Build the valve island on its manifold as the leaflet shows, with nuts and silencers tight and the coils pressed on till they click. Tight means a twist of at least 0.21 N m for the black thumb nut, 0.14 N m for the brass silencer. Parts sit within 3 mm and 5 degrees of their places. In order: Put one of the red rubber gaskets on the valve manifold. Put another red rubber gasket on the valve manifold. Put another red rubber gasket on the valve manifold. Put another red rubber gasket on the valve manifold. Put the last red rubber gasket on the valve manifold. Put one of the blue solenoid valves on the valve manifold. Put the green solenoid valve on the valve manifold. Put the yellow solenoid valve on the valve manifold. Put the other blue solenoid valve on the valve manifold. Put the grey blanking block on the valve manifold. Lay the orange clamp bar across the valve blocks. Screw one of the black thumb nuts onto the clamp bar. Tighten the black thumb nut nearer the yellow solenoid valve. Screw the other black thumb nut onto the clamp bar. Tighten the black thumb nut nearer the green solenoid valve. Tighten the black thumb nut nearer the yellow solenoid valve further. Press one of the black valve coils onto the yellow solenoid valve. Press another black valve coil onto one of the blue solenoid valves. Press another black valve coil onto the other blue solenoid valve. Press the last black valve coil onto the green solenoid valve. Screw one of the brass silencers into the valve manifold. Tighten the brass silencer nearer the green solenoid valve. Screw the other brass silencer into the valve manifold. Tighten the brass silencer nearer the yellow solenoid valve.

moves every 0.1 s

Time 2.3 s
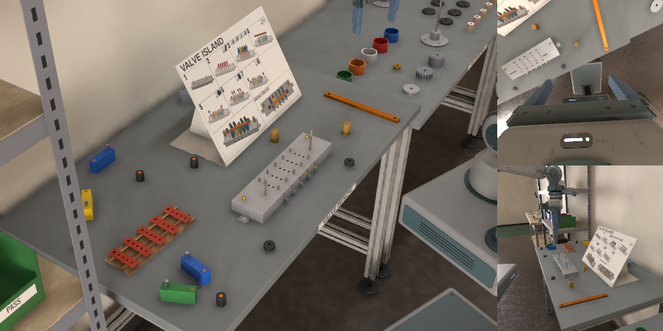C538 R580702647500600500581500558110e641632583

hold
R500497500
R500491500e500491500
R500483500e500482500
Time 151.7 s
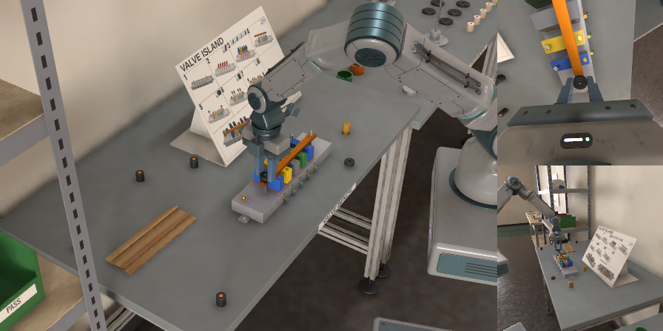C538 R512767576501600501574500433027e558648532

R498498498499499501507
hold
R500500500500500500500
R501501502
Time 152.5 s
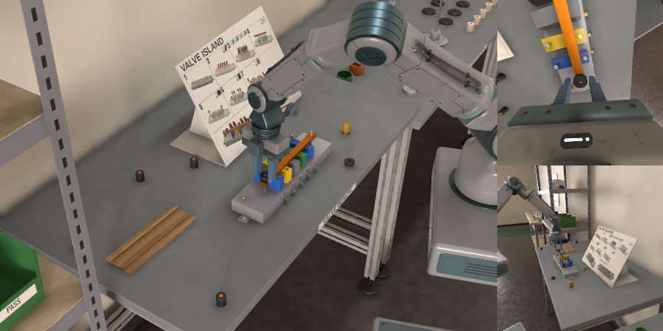C538 R511767576500600500574500433034e558648532

R503483502500496500500
R511485508500487500500
R520494515500476500512
R531503522500463500500
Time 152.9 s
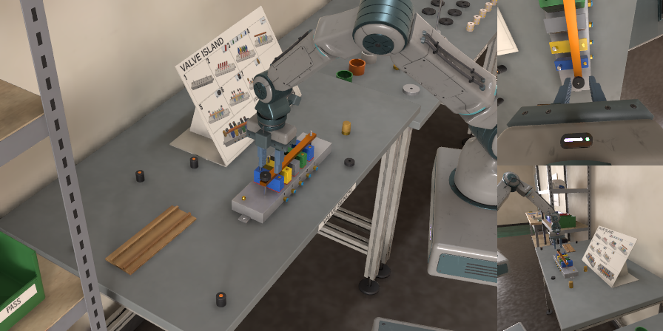C538 R516762579500600500586500448034e562642536

R538508527500454500500
R541510529500451500500
R541511529500450499500
R541511529500449499500
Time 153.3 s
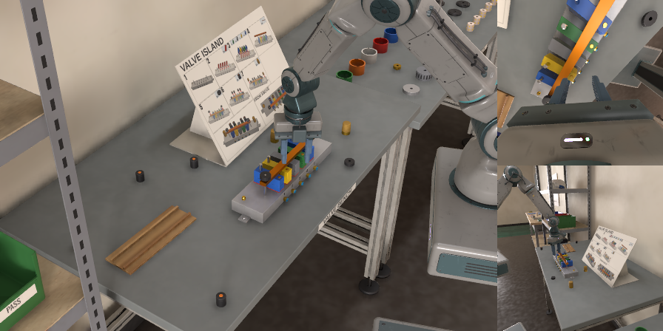C538 R533766591500600500599500516046e569636553

R542511529500449500500
R542510530500450500500
R542510530500450500500
R541511529500450500500
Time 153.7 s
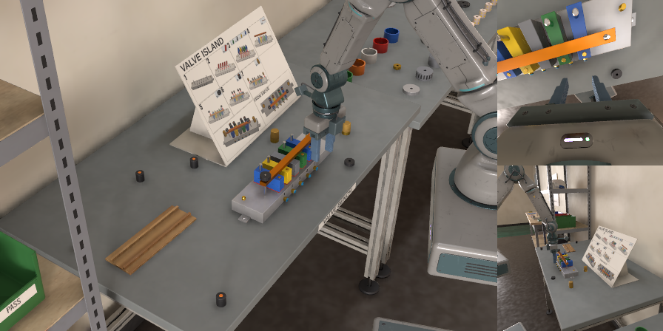C538 R551770604500600500561500579046e578633573

R541511529500451500500
R538513526500455500500
R532515522501461500500
R520515514501475500500
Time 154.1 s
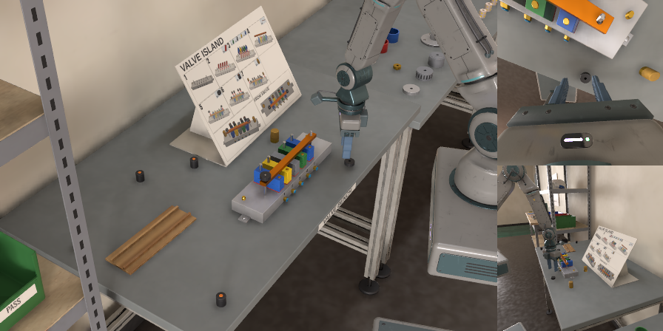C538 R566776615500600500499500600046e589635590

R509514507500489499500
R502510502500496499500
R501506500
R500502500
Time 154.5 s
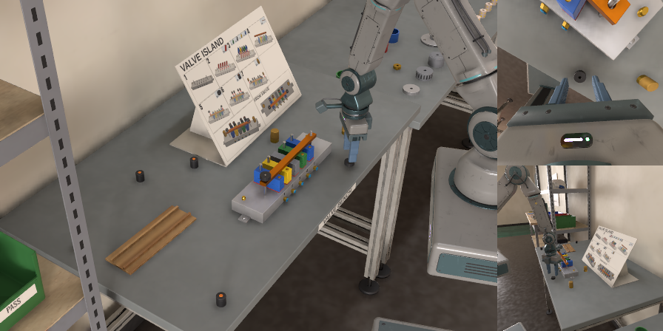C538 R569780616500600500488500599046e588638595

hold
hold
hold
R501506500
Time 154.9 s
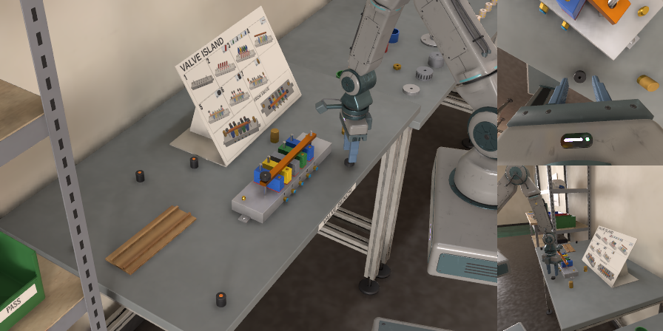C538 R569780616500600500488500599046e588639595

R502511500
R501515501
R500515500
R500511500
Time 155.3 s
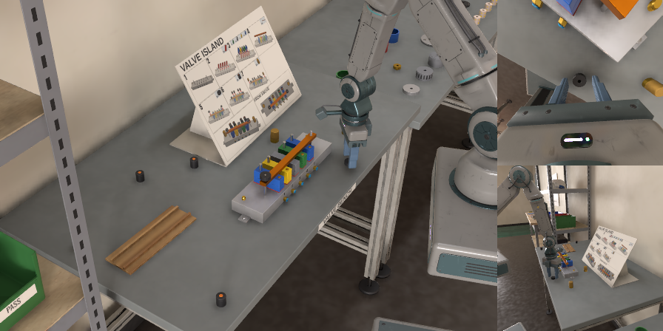C538 R569786617500600500488500599046e586643598

hold
hold
R500500500500501500460
R500500500500501500460
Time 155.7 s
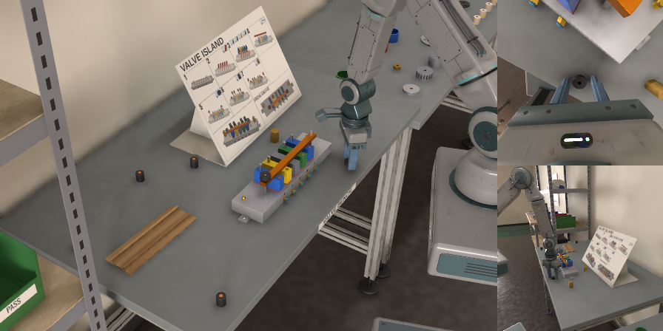C538 R569787617500600500489500599026e585644598

R500500500500500500474
hold
hold
hold
R499492500500498500500
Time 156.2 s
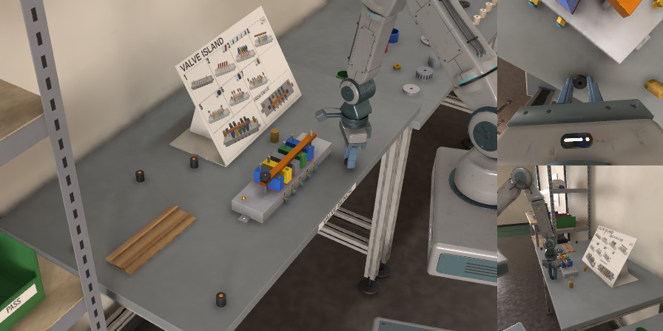C538 R569787617500600500488500599026e585644598

R498483500500494500500
R494479501500483500500
R490480502500471500500
R486481504500461500500
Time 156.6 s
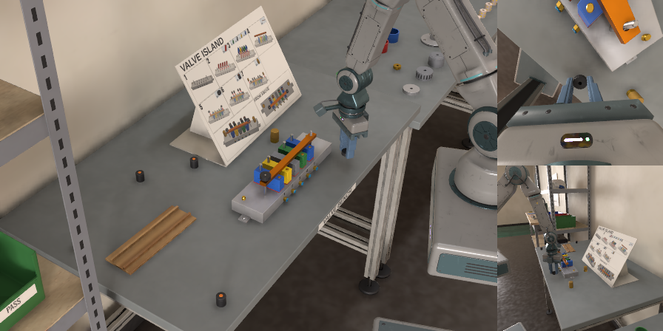C538 R566779617500600500458500591026e589638595

R484482504500456500500
R483483504500454500500e512494501
R483483504500453500500
R483482504500453500500
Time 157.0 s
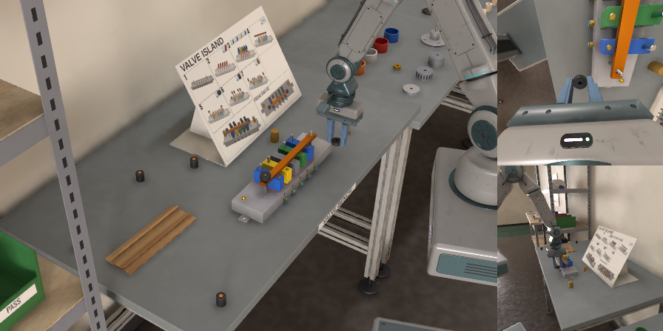C538 R558771619500600500410500543026e595636596

R483482504500454500500
R483483504499454500500
R483483504499453500500
R483483504500453500500
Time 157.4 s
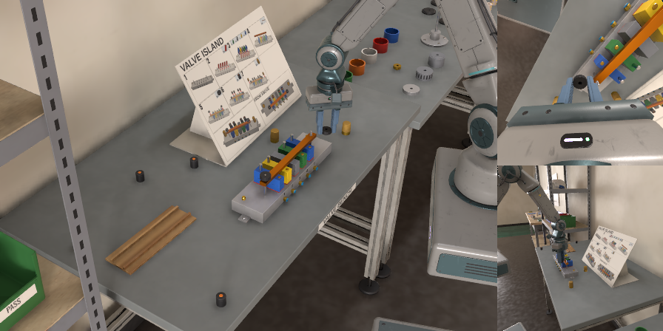C538 R552764621500600500401500484026e601635600

R483483504500453500500
R483484503500454500500
R484486504500457501500
R487492503499465501500
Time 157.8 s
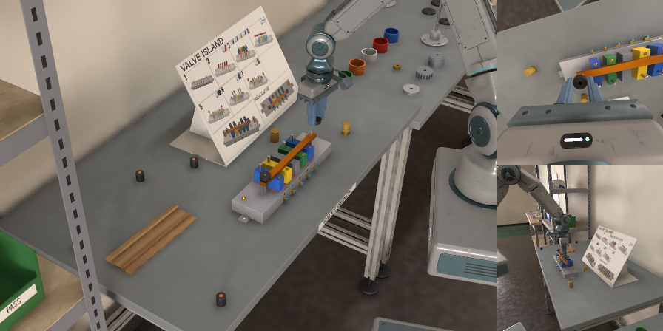C538 R545757622500600500433500425026e606637604

R491499502499474500500
R495507501500486500500
R498511500500495500500
R500509500
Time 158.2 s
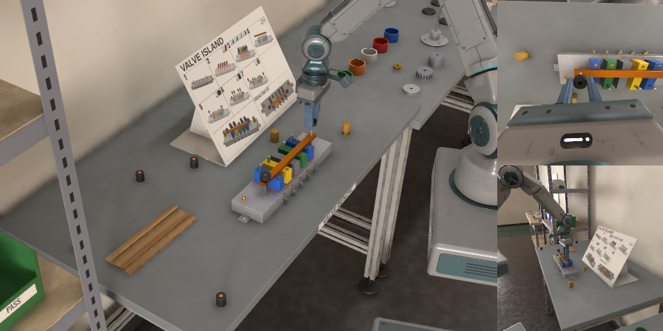C538 R542760623500600500454500411026e605641608

R500505500
R500502500
R500501500
R500501500
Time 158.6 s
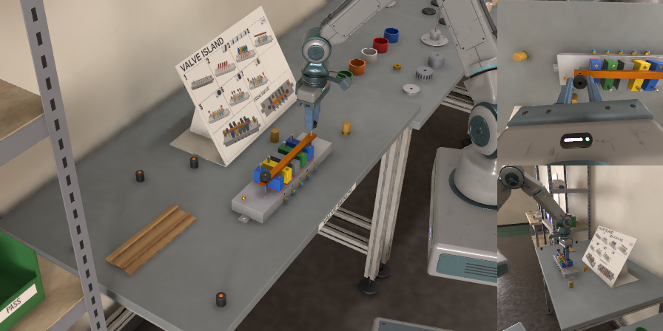C538 R542761623500600500454500411026e605641608

hold
hold
hold
R500502499
R500505499501499500500
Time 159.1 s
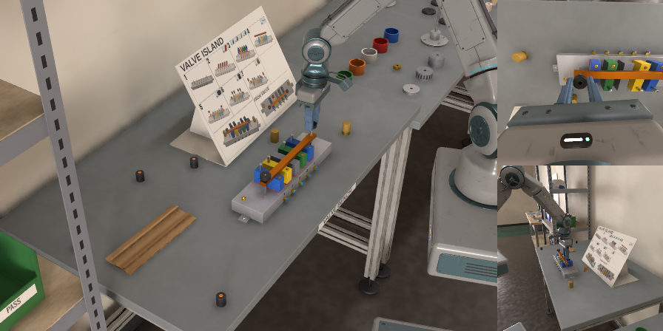C538 R542761623500600500454500411026e605642608

R500507499
R500509500500500500500
R501510500
R500511500
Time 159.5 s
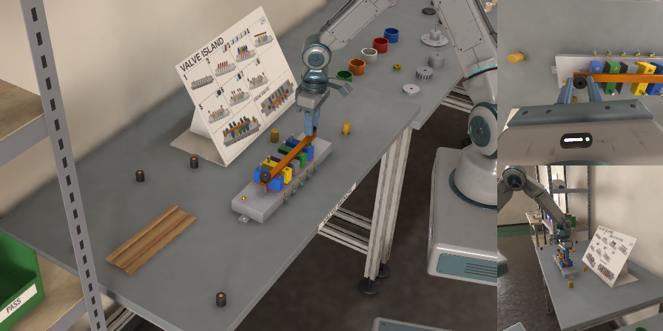C538 R542765623500600500454500411026e603643609

R500507500
hold
hold
R500503500500524500500
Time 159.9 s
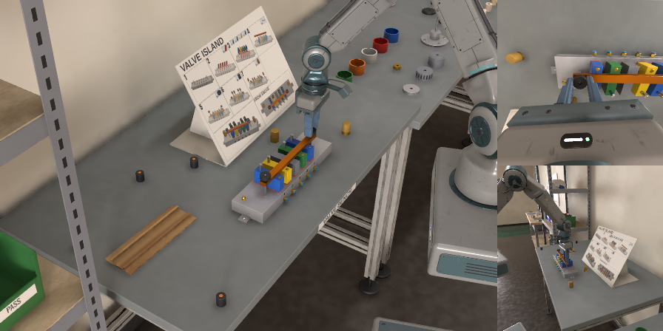C538 R542766623499600500451500413026e602644610

R500503500500549500500
R500503499500559500500
R500502499500560500500
R500502499500560500500
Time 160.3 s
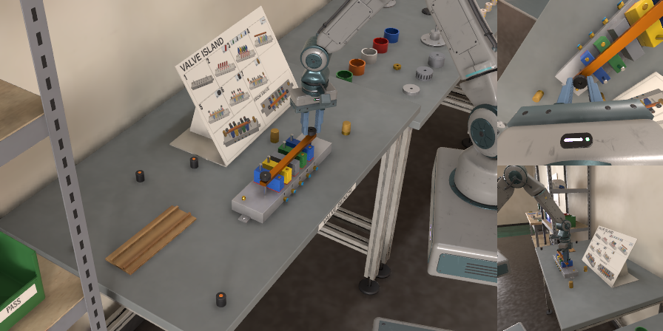C538 R542766623500600500402500480026e597641603

R500502499500560500500
R500502500500561500500
R499502500500561500500
R499502500500560500500
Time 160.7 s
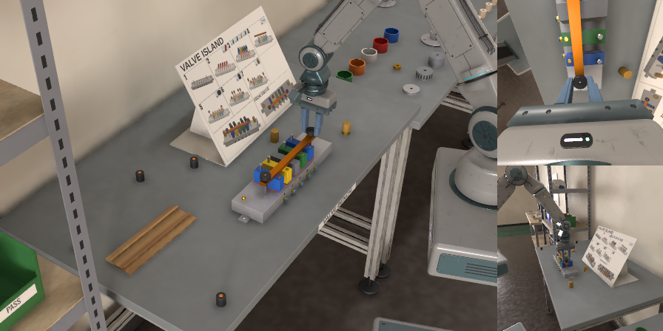C538 R542766623500600500422500563026e590638596

R499502500500560501500
R499502500500560501500
R499502500500561500500
R499501500500561500500
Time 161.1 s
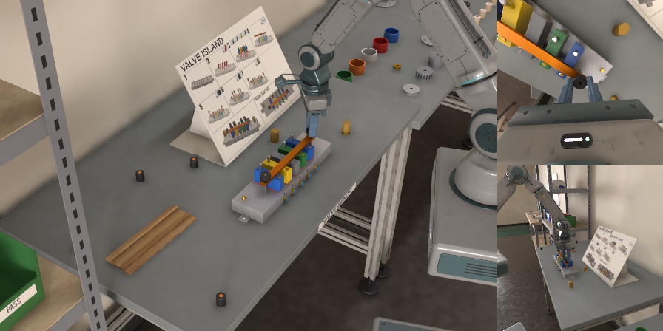C538 R543766623500600500500500600026e584638589

R499501500500560501500e482501481
R499501500500560500500
R499501500500560500500
R499501500500560501500
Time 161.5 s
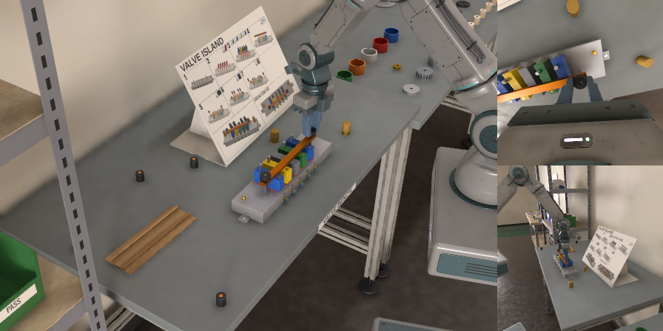C538 R543766623500600500577500564026e577638581

R499501501500560500500
R499501501500560500500
R499501501500560501500
R499501500500560500500
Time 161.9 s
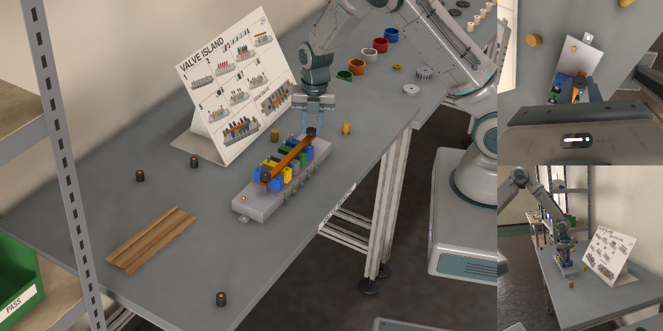C538 R543766623500600500598500481026e571640574

R499501500500560500500
R499501500501560500500
R499501500500560500500
R500501500500560501500
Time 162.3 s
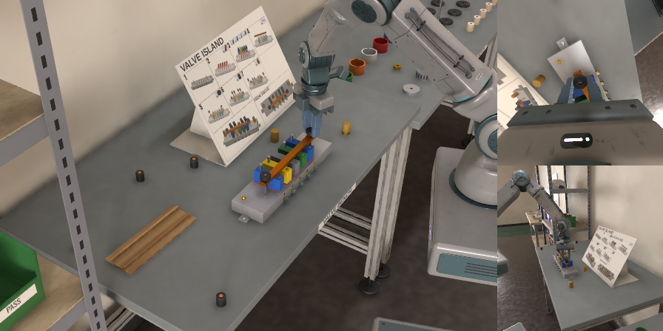C538 R543766623500600500547500412026e564644567

R500501500500560500500
R499501500500560500500
R499501500500559500500
R499501499500559500500
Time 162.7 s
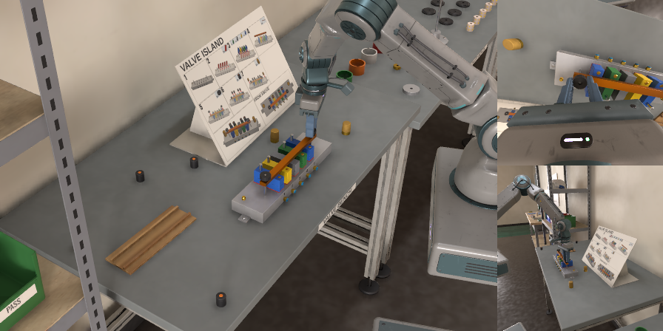C538 R543767623500600500462500407026e558649559

R499501499500560500500
R499501499500560500500
R499500499500555500500
R499500499500535500500e492512490
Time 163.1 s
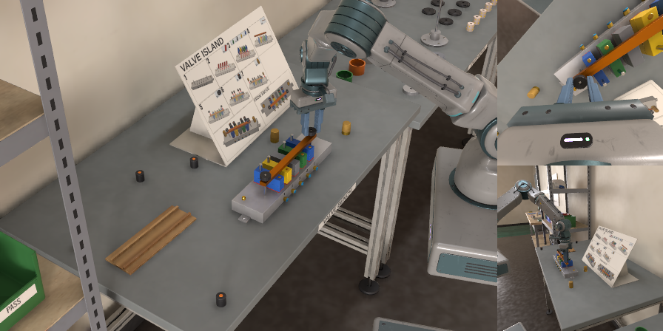C538 R543767623500600500406500465026e553655553

hold
hold
hold
R499499499
R499497499
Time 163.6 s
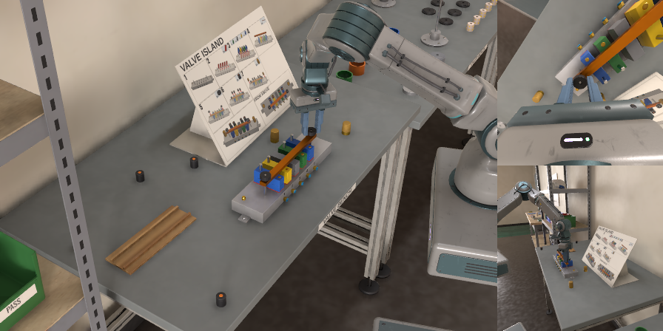C538 R543767623500600500405500469026e552656552

hold
hold
R499497499500500500510
R499497499500500500509
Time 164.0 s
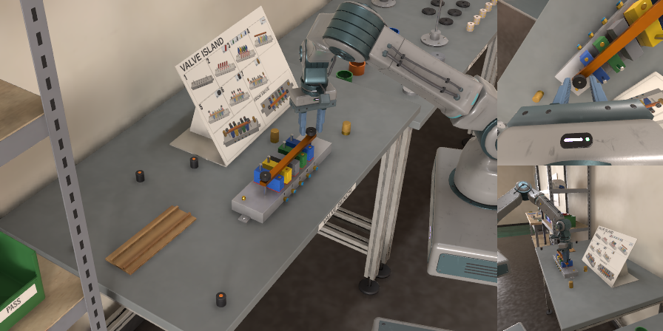C538 R542766623500600500405500470036e552656552

hold
R500500500
R500501501500487500500
R501503500500465500500
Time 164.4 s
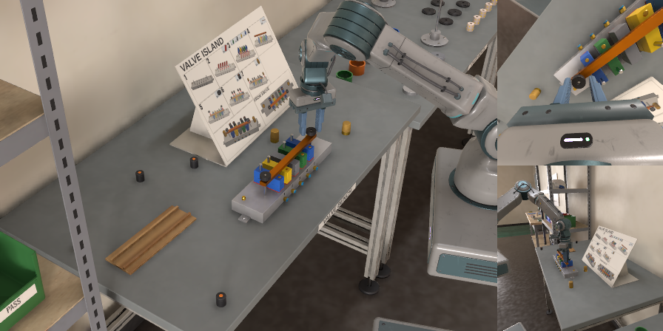C538 R542766622500600500407500463035e552656552

R501503501500449500500
R501501500500444500500
R501500500500443500500
R500500500500443500500
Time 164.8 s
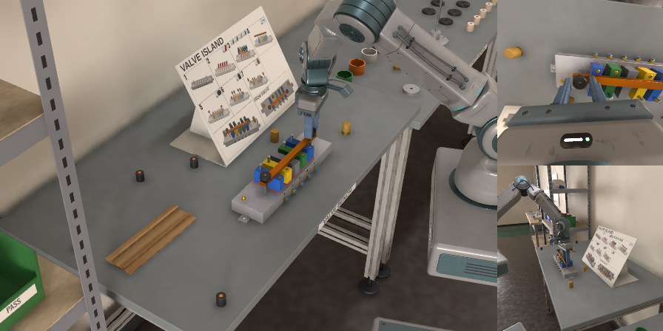C538 R543767623500600500471500404035e557650558

R500500500500443500500
R500500500500443500500
R500500500500444500500
R500499500500444500500
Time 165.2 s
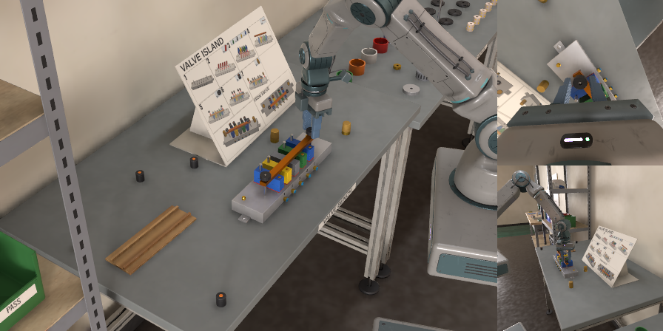C538 R543767623500600500552500415035e563644566

R500499500500443500500
R500500500500443500500
R500500501500444499500
R500500501500444499500e511495513
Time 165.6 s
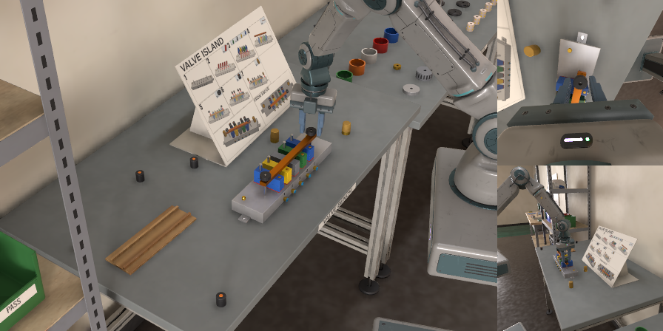C538 R542767623500600500598500482035e570641573

R500500500500444500500
R500500500500444500500
R501500500500443500500
R500500500500443500500
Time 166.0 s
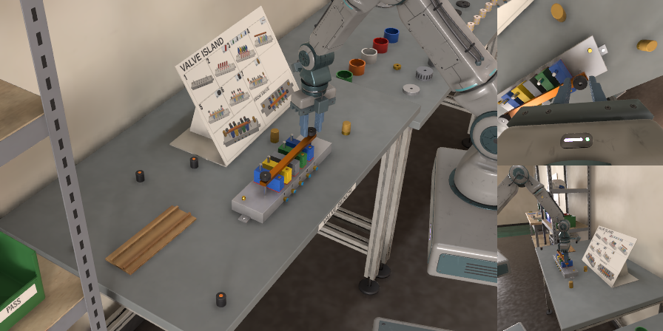C538 R542767623500600500579500562035e575639579

R500500500500444500500
R500499500500444500500
R500500500500444499500
R500500500500444499500
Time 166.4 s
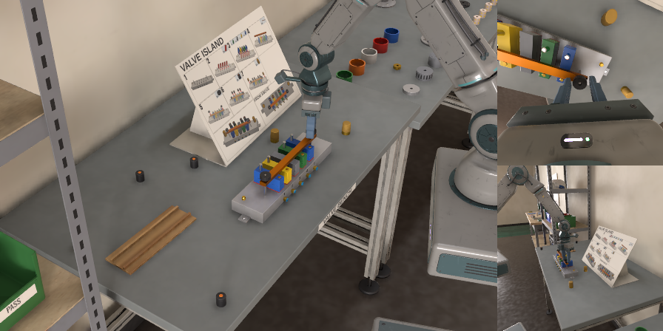C538 R542767623500600500517500599035e581638586

R500500500500443500500
R500500500500443500500
R500500499500444500500
R500500499500444500500
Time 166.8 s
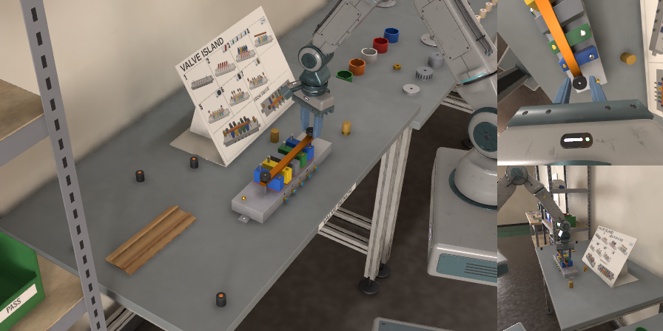C538 R542767623500600500438500578035e587638593

R501500500500444500500
R501500500500444500500
R500500500500444500500
R500501500500443500500
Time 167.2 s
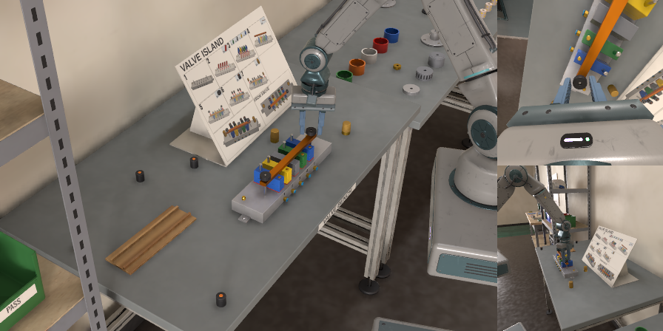C538 R542767623500600500400500495035e594640600

R500501500500443499500
R501500500500444499500
R500500499499444500500
R501500500499444500500
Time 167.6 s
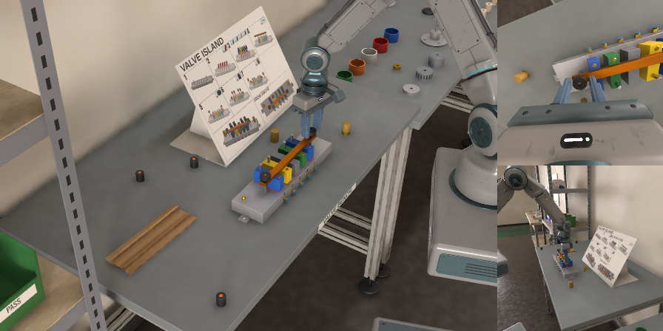C538 R542767622500600500437500422035e600643607

R501500501500456500465
R500500500500478500500
hold
hold
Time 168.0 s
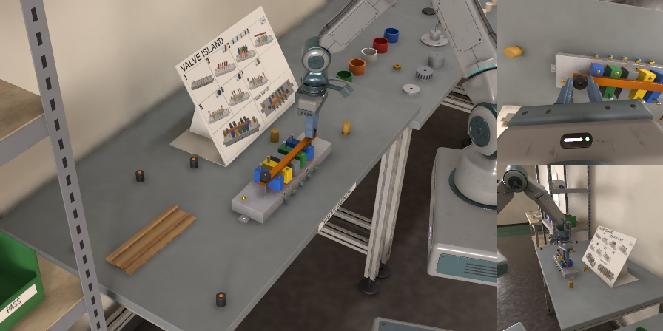C538 R542767623500600500463500407027e603645611

R500500500500514500500
R500500500500537500500
R500500500500554500500
R500500500500559500500
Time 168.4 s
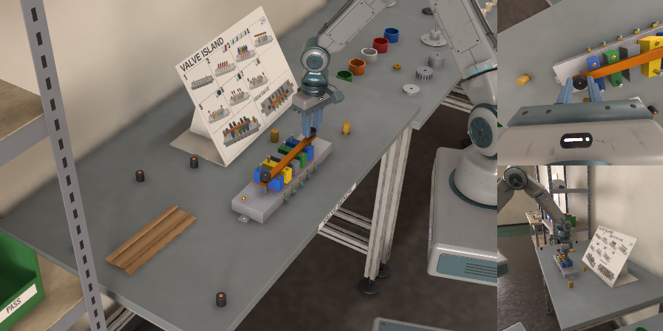C538 R542767623500600500418500442027e600643607

R499500500500559500500
R499500500501559500500
R499500500501560500500
R499499500500560501500
